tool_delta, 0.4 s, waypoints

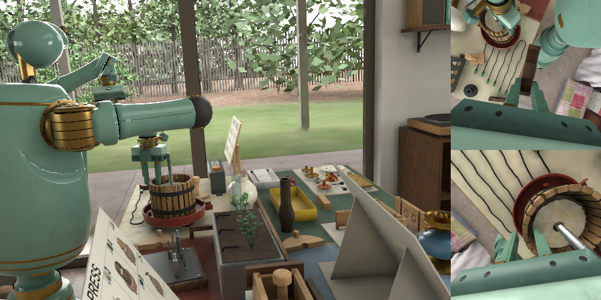R -273 392 1332, 0 100 1, 96 1 -26, 32. L -426 193 1490, 9 94 -33, -97 0 -25, 21. Base. Camera 1332, -2 22 98, 100 7 0

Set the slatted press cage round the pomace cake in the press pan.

R499501380 L500500500500500500479 B500500500
